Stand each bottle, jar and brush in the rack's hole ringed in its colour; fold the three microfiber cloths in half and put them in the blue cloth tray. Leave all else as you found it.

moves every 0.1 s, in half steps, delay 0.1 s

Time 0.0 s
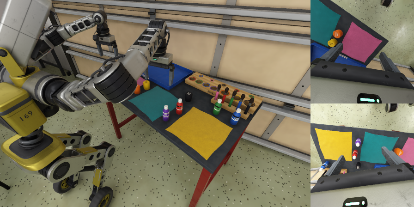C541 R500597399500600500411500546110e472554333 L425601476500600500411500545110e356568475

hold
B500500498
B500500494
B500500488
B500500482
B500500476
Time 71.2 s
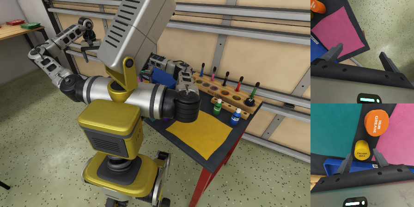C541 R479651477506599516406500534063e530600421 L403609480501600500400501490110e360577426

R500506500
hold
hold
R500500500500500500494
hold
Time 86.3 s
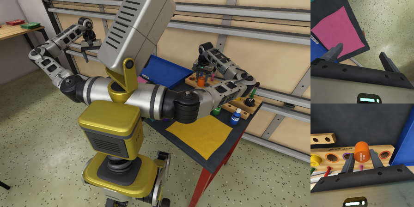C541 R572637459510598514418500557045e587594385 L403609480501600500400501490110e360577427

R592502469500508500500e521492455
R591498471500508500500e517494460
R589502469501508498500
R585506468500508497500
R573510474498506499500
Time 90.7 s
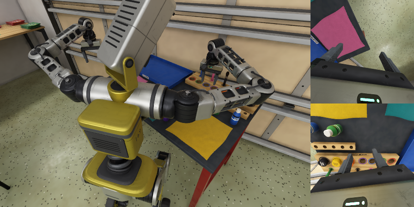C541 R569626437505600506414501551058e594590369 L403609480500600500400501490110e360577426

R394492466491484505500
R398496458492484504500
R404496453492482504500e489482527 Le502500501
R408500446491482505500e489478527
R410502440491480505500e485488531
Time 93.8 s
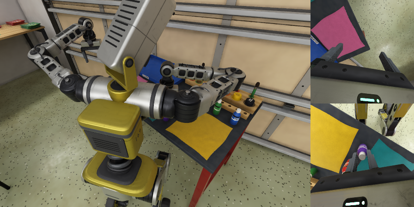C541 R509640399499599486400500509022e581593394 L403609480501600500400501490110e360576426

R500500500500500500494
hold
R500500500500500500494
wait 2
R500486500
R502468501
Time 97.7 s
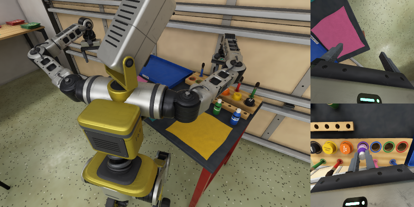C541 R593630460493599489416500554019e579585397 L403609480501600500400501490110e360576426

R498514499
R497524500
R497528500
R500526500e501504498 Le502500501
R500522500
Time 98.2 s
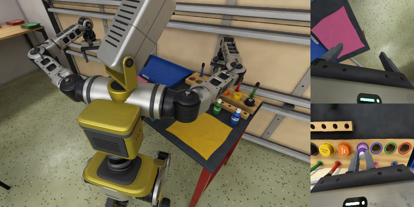C541 R592636459493599489416500554019e579587396 L403609480501600500400501490110e360576426

R499518502
R499512502
hold
hold
R500506500500500500523
hold
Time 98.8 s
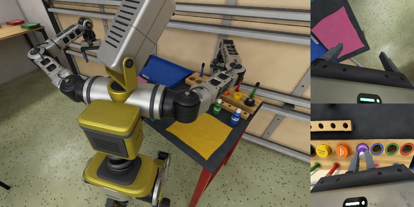C541 R592638460493599489416500554019e580588396 L403609480501600500400501490110e360576426

R500504500
hold
hold
hold
R500486500
R501470498
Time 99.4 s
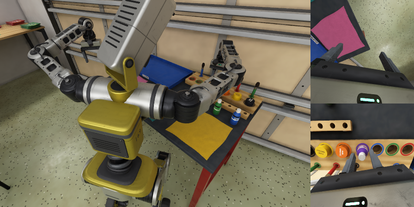C541 R592639460493599489416500554042e580588396 L403609480501600500400501490110e360577426

R499454494
R501446483501502498500
R504450460503506497500
R509464435504510495500
R513484418505514497500
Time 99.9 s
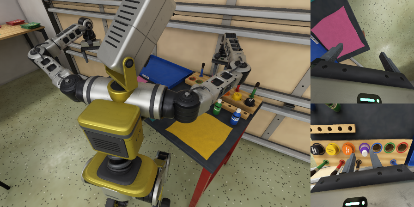C541 R592627455494599490417501556042e583584391 L403609480501600500400501490110e360577426

R513498410507516495500e550504394
R513506405507516495500
R508504404507516495500
R510502402504516495500
R512500402504516495500
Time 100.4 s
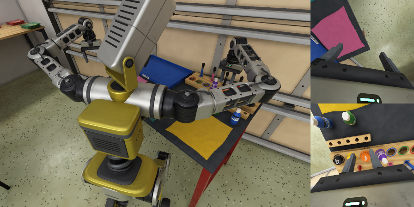C541 R596626429499600498427501568042e596586357 L403609480501600500400501490110e360576426

R515500402507516495500
R512502402507514495500
R513506405507514495500
R512512409504514495500
R509526422504512495500e476514416
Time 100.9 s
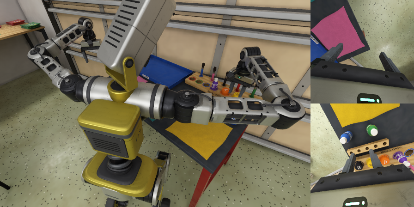C541 R599626406504600503436500577042e596588334 L403609480501600500400501490110e360576426

R507538441503510497500e476512431
R506546461501506498500e481508454 Le500502500
R502548478500504500500e487502471
R499542492e494500485
R501530496500500500500e498500493
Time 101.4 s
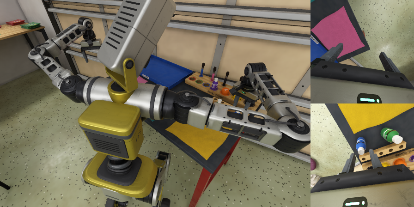C541 R601636391507600505442500582042e590590317 L403609480501600500400501490110e360577426

R501516498
hold
hold
hold
R499498502500500500494
R497498503
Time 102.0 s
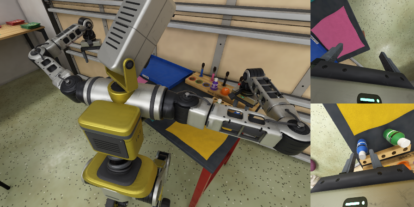C541 R601640391507600505442500582042e590590316 L403609480501600500400501490110e360577426

R497500503500500500494
hold
R500500500500500500494
hold
R500500500500500500494
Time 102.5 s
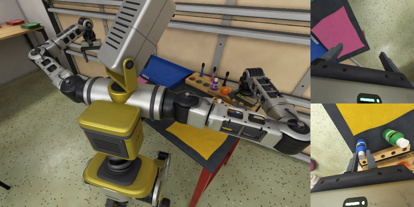C541 R601640391507600505442500582025e590590317 L403609480501600500400501490110e360577426

hold
R500500500500500500494
hold
hold
hold
R500486500
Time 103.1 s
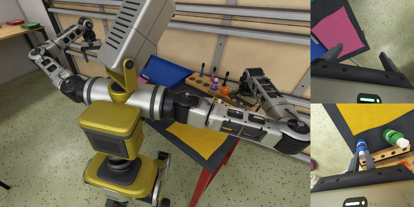C541 R601640391507600505442500582019e590590317 L403609480501600500400501490110e360577426

R499472502
R499454507
R502444517
R506450543500496500500
R507464570500492500500
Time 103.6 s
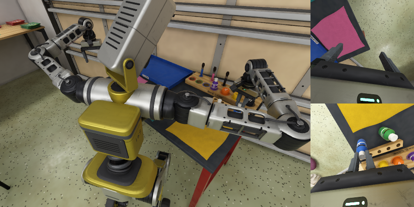C541 R601630394507600505442500581019e591590319 L403609480501600500400501490110e360577426

R504478591498488499500
R497486596498488499500e520486593
R483492597501488498500e511486591
R470494594503486500500e505488586
R455494590501486498500e499490587
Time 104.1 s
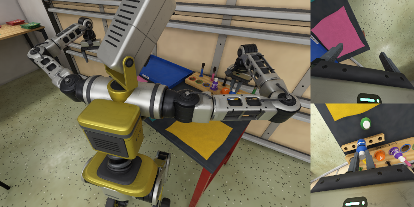C541 R599625418506600506434500575019e597587343 L403609480500600500400500490110e360576426

R445494584500486500500
R437496580500486500500
R436498579502486501500
R435498576503486500500
R437498575501484498500
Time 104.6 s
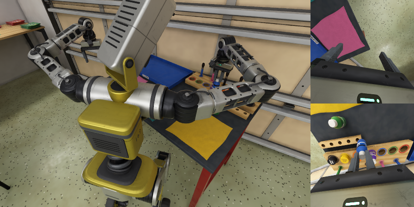C541 R584624441505600506424500565019e595585366 L403609480501600500400501490110e360577426

R450500581500484500500
R469502586500484500500e463490578
R503504585502486501500e462490569
R532504578503488500500e463494558
R542512562501490498500e467500548
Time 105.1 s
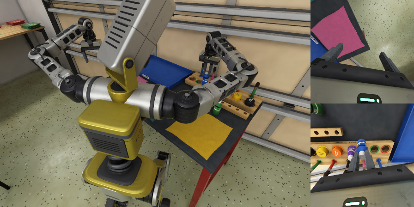C541 R576625463504600507416500554019e586583387 L403609480501600500400501490110e360577426

R537518546501492498500e474504535
R523522526
R509522508
R503514500
hold
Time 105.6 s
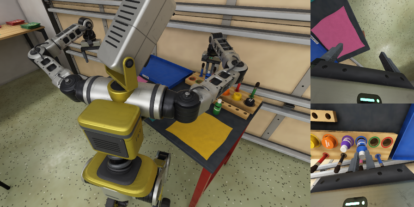C541 R582630471505600508413500550019e580584395 L403609480500600500400501490110e360577426

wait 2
R501502498
R503504497
hold
R503504500
R502512501
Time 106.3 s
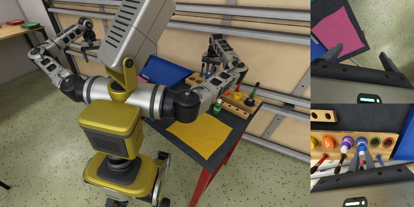C541 R583631471505600508414500550019e580585395 L403609480501600500400501490110e360577426

R500520500
R500524500
R500524500
R498524499
R498522499
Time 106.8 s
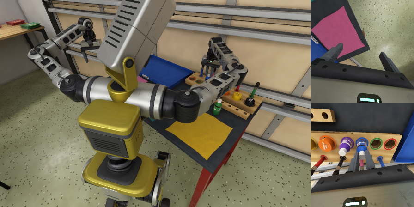C541 R583636471505600508414500550019e581588394 L403609480501600500400501490110e360577426

R500514500
hold
hold
R500504500500500500523
hold
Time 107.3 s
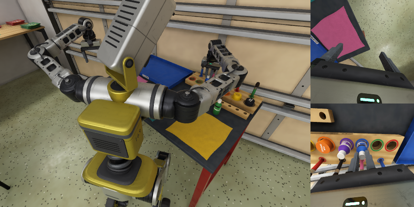C541 R583638470504600508414500550020e581589394 L403609480501600500400501490110e360577426

hold
hold
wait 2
R500486500
R500472500
R499454494
